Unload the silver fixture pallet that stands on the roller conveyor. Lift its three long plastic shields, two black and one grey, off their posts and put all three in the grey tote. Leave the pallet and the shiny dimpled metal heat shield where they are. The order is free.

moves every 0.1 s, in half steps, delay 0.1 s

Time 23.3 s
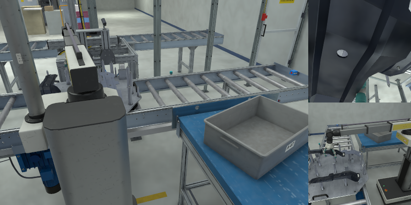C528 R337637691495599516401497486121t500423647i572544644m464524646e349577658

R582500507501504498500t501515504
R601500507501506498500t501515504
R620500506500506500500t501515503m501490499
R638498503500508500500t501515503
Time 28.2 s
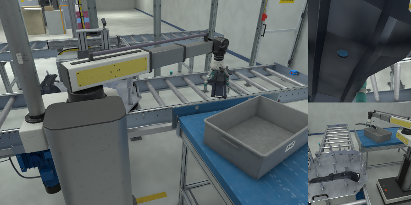C528 R600638582502600509411498546120t500423647i573545644m465525646e575577565

R604500373499510497500
R594500374499510497500
R583500380500510500500
R574500384500508500500
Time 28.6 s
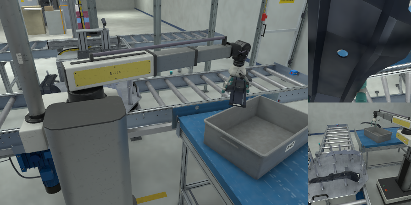C528 R621638556502600508415498552120t500424647i573545644m465525646e595577543

R565500392500508500500
R554500402500506500500
R544500415501506498500
R536500428501506498500
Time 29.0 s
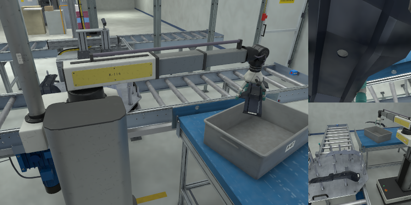C528 R634638534502600508417497556120t500424647i573545644m465525646e608577523

R528500442
R520498458500502500500
R511498474
R504498489
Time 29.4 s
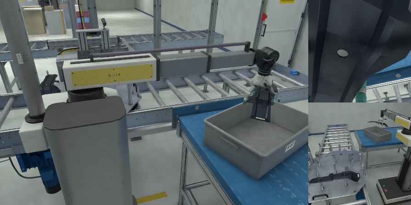C528 R639638523502600509419497558120t500424647i573545644m465525646e613577512

R499500497
hold
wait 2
R500502500
R500508500e500510500
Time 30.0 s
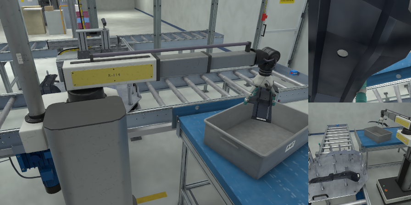C528 R639638523502600508419497558120t500424647i573545644m465525646e614577511

R500518500e500520500
R498528499e499528502
R498536499e499538502
R500544500e499542502
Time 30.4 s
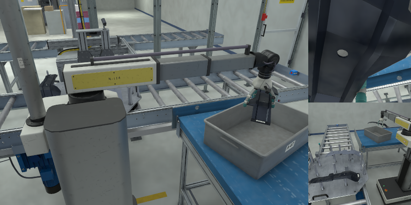C528 R639642523502600508419497558120t500424647i573545644m465525646e614580511

R500550500e501546503
R500558500e501546503
R498560499e501546503
R500556500e499546502
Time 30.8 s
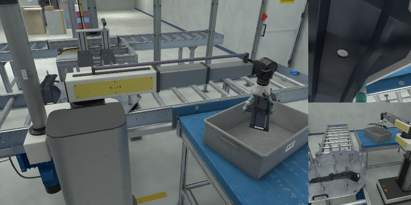C528 R639652523502600508419497558120t500424647i573545644m465525646e614590511

R500558500e499546502
R500558500e499546502
R498556499e499546502
R498560499e499546502
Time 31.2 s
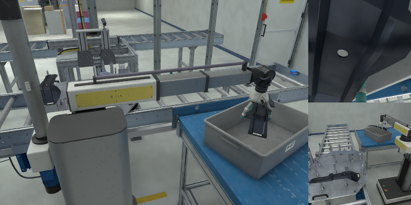C528 R639662523502600508419497558120t500424647i573545644m465525646e614600511

R500560500e499546502
R500560500e501546503
R500556500e499546502
R500556500e500546500
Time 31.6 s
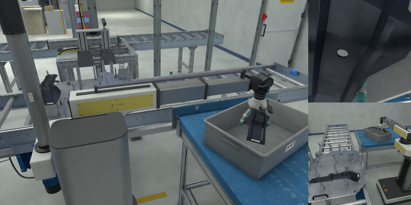C528 R639672523502600508419497558120t500424647i573545644m465525646e614610511

R500556500e500546500
R500560500e499546502
R498558499e499546502
R498558499e499546502
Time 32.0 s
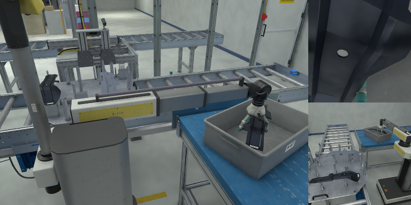C528 R639682523502600508419497558120t500424647i573545644m465525646e614620511

R500558500e499546502
R500556500e500546500
R500556500e499546502
R498558499e499546502
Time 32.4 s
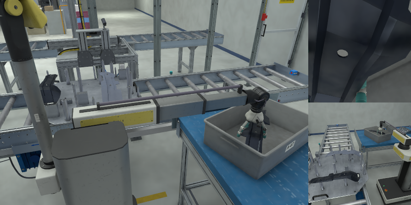C528 R639692523502600508419497558120t500424647i573545644m465525646e614630511

R500558500e499546502
R500558500e499546502
R500556500e499546502
R498552499e498546499
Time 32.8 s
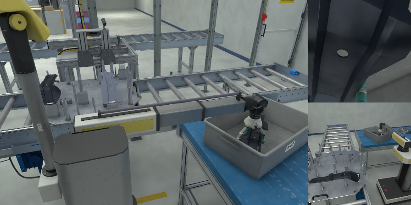C528 R639702523502600508419497558120t500424647i573545644m465525646e614640511

R498544499e498546499
R500534500e498536499
R500520500t501514503i497489503m501492499e500522500
Re499510502
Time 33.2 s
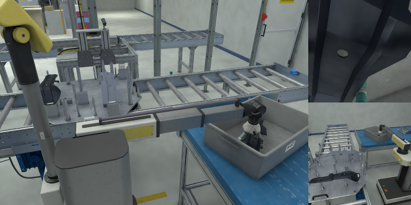C528 R639710523502600508419497558120t500424647i573544644m465525646e614649511

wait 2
R500500500
hold
R500502500500500500500t501511503i495493503m502495500
Rt500505501i499496501m500497500
Rt500499500i501500500m500499500
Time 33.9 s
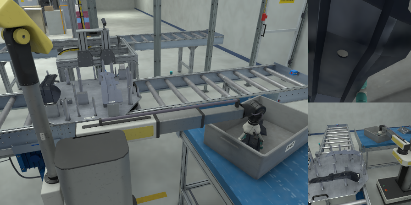C528 R639711523502600508419497558120t500424647i573545644m466525646e614650510

Rm499499500
Ri501500500m499500500
Rt500501501m498500500
Rt500500501i502500500m497500500
Rt500497500i504501498m493502500
Rt500496500i506500497m484504500
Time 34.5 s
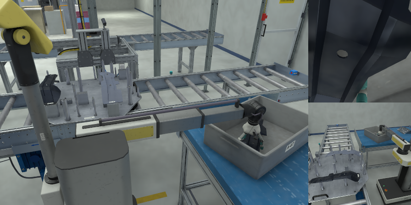C528 R639711523502600508419497558126t500420646i575547643m464527646e614650511

Rt500494499i508501496m476508500
Rt500491495i507502495m470511497
Rt500488492i507503494m476511498
Ri507504494m484509498
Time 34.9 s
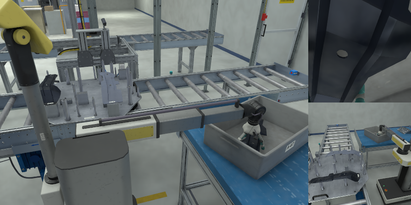C528 R639711523502600508419497558142t500412644i582548639m441534646e614650510

Rt500490493i509505493m487508495
Rt500492493i510506493m489507492
Rt500491492i507504495m488507491
Rt500491492m488507490
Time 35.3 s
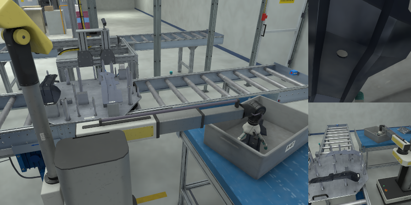C528 R639711523502600508419497558142t500399635i592553631m421545641e614650510

Rm488507491
Rt500497497m491506493
hold
hold
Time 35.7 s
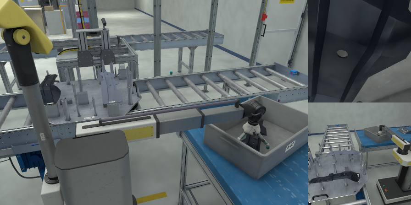C528 R639711523502600508419497558142t500391627i596555629m406554630e614650511

hold
R500498500
R500494500
R500486500e499486502
R500476500e499476502
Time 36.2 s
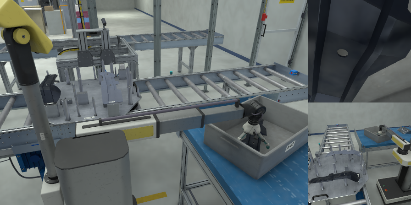C528 R639710523502600508419497558142t500391627i596555629m404555628e614650510

R500468500e499468502
R500460500e499462502
R500452500e500456500
R498444499e498454499
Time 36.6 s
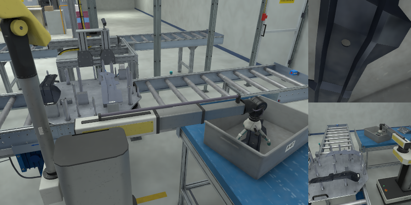C528 R639703523502600508419497558142t500391627i596555629m404555628e614644511

R498440499e498454499
R500440500e498454499
R500442500e502454501
R500440500e500454500
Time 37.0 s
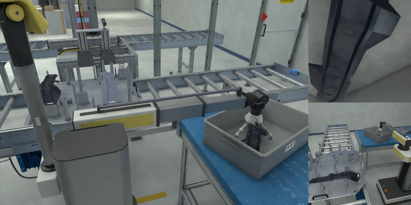C528 R639693523502600509419497558142t500391627i596555629m404555628e614633510

R500440500e499454502
R500442500e499454502
R500442500e499454502
R500442500e499454502
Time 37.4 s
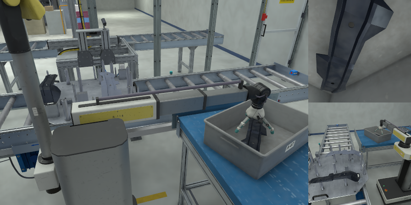C528 R639683523502600509419497558142t500391627i596555629m404555628e614623510

R500442500e500454500
R500442500e500454500
R500440500e500454500
R500442500e500454500
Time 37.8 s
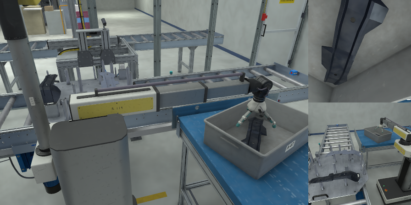C528 R639673523502600509419497558142t500391627i596555629m404555628e614613510

R500442500e499454502
R500440500e500454500
R500440500e499454502
R500440500e500454500
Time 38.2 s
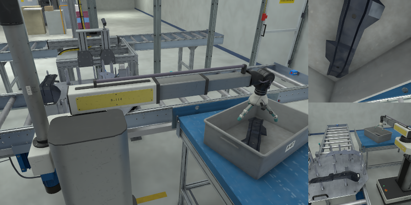C528 R639663523502600509419497558142t500391627i596555629m404555628e614603510

R500440500e500454500
R500440500e499454502
R498440499e499454502
R498440499e499454502
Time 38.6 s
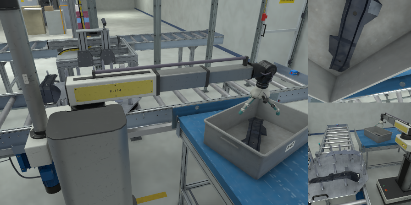C528 R639653523502600509419497558142t500391627i596555629m404555628e614593510

R500440500e499454502
R500442500e501454503
R500448500e501454503
R500458500e501458503
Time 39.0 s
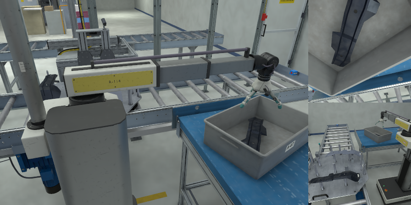C528 R639643523502600509419497558142t500391627i596555629m404555628e614583510

R500470500e501470503
R500486500e499486502
hold
hold
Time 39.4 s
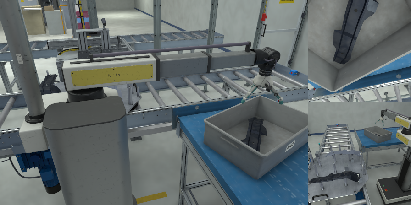C528 R639638523502600508419497558142t500391627i596555629m404555628e614577510

R499500502
R496498507500502500500
R489498519500506500500
R478500536499510502500
R469500556501512503500
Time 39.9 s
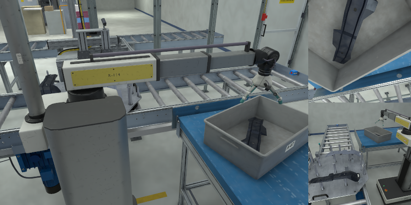C528 R638638524502600508420497560142t500391627i596555629m404555628e613577512

R458500570501518503500
R447498585501522503500
R435498597500526504500
R424500608500528504500
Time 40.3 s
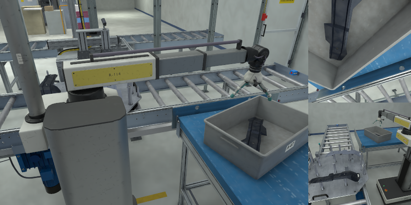C528 R630638538501600508428495569142t500391627i596555629m404555628e606577524

R412500615501532505500
R401500618501534505500
R392500619500536507500
R385500618499538506500
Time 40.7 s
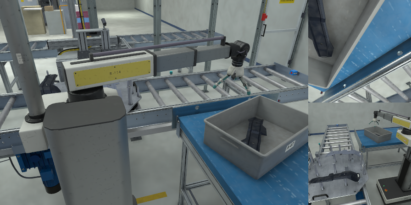C528 R613638561500600508446493584142t500391627i596555629m404555628e591577545

R380500615499538506500
R374500609499538506500
R372500601499538506500
R375500593500538504500
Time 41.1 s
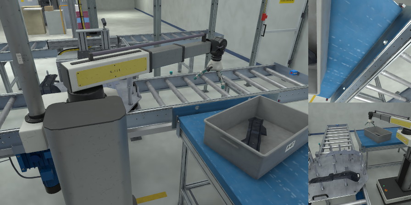C528 R588638585498600507470493595142t500391627i596555629m404555628e569577566

R377498585500536504500
R381498574500534504500
R388500563499532506500
R398500553499528506500
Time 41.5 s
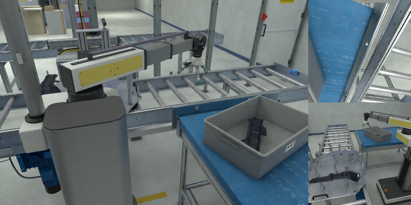C528 R563638603497600506496493600142t500391627i596555629m404555628e547577581

R411500544500524504500
R424500534499520502500
R438500526499516502500
R456500518499512502500
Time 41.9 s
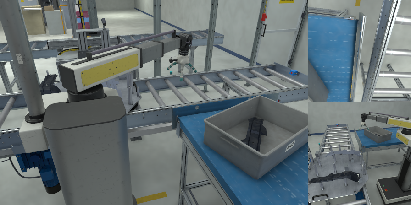C528 R543638613496600506515495599142t500391627i596555629m404555628e531577589

R475500511499508502500
R488500504
hold
hold
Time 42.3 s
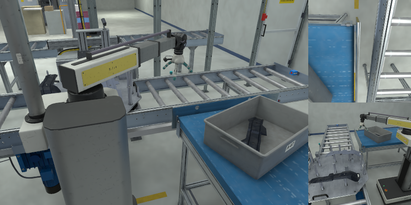C528 R537638616495600505521496598142t500391627i596555629m404555628e525577592

hold
R500500500
R495500504500502500500
R486500512500504500500
R474500524499508502500
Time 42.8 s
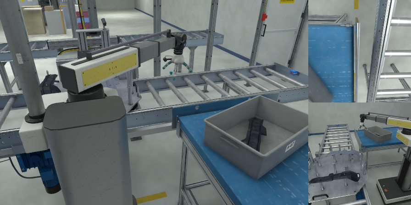C528 R536638616495600506522496598142t500391627i596555629m404555628e525577592

R460500536499514502500
R445500546499518502500
R430500554499522502500
R416500562498526503500
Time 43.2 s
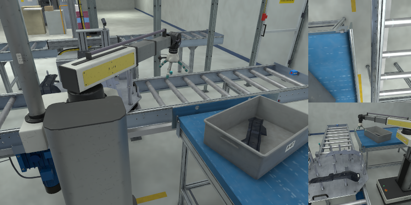C528 R527638624495600505532497595142t500391627i596555629m404555628e518577598

R404500566496528502500
R392500571496532502500
R380500573496534502500
R371500572496536502500
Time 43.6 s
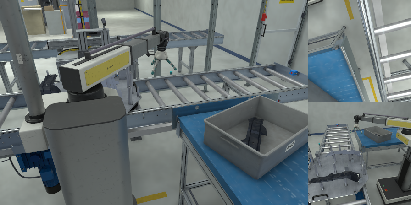C528 R507638638494600504552500586142t500391627i596555629m404555628e502577611

R363500570495538504500
R356500565495538504500
R350500560496538502500
R350500552496538502500
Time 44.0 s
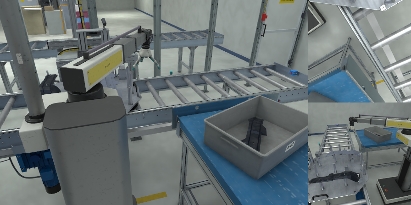C528 R478638652494600502572503569142t500391627i596555629m404555628e479577626

R350500545495538501500
R354500538495536501500
R359500533497534501500
R369500524497532501500
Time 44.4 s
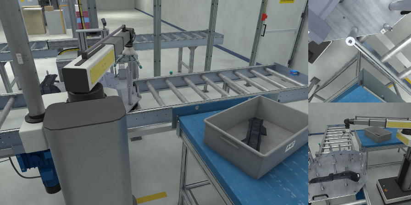C528 R447638661494600500588506547142t500391627i596555629m404555628e451577636

R382500518497528501500
R394500514497524501500
R409500508497520501500
R427500505497518501500
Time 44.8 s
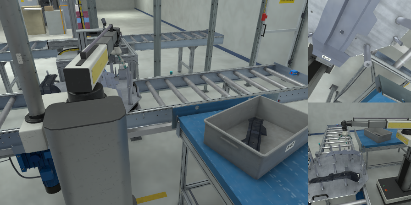C528 R423638665494600499596506529142t500391627i596555629m404555628e429577640

R447500503497514501500
R464500502499508502500
R481500500
hold
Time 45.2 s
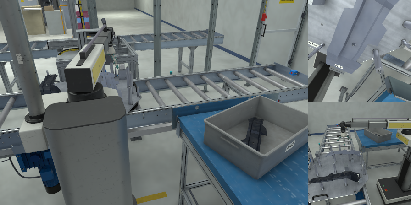C528 R413638666493600498598507521142t500391627i596555629m404555628e419577642

R500500500500500500500
R502500501
hold
R500502500
R500512500e500512500
R500524500e500524500
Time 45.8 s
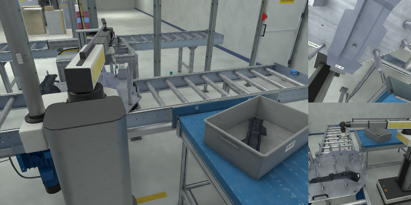C528 R412638666493600498598507521142t500391627i596555629m404555628e418577642

R500538500e500536500
R500548500e500544500
R500558500e498548499
R500560500e498546499
